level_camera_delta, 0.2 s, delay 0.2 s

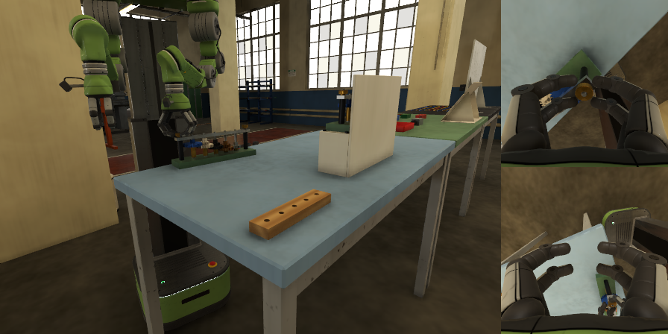R -421 97 794, 1 100 1, -40 0 92, 35, tips 18 -26 130, 18 25 131, -18 25 131, -18 -25 131. L -256 152 959, 0 100 0, -99 0 13, 19, tips 18 17 130, 18 -17 131, -18 -18 130, -18 17 130. Base. Camera 1118, -1 27 96, 100 3 0

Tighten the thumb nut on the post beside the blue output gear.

R500500500500500500501t500500500i500500500m500500500r500500500 L500500500499436500501t500500500i500500500m500500500r500500501 B500500500
